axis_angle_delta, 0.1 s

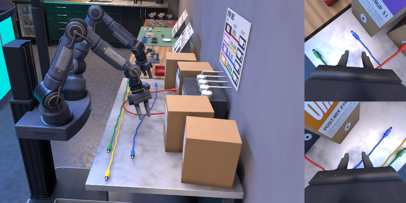R 518 -187 105, 31 -29 -91, -69 -72 0, 41. L 501 347 106, 29 31 -91, 73 -68 0, 41. Base. Camera 580 -1331 779, -2 89 -46, 100 4 4

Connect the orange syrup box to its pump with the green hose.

right position: -3.0 -3.0 -0.3; rotation: 0.00 0.01 -1.00 9.0
left position: -2.8 2.1 -0.2; rotation: 0.00 0.01 1.00 9.0
